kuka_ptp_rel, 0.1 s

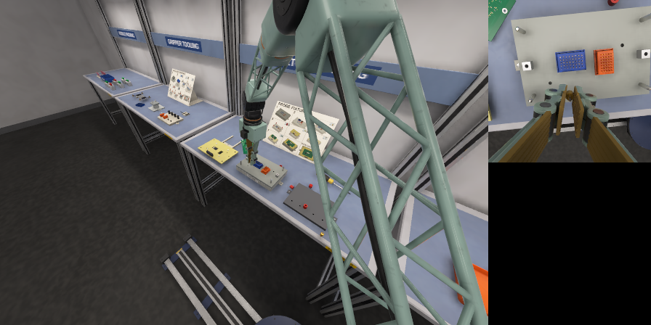R joints -38 44 93 -1 45 67, 688 504 974, -1 -2 -100, -49 -87 3, 11. Torso joints 155. Camera 54 246 1590, 66 32 -68, 43 -90 0

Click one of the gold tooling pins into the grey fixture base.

PTP_REL {A1 -0.15, A2 0.83, A3 -0.65, A4 0.03, A5 -0.22, A6 0.12}
GRIP(0.0)
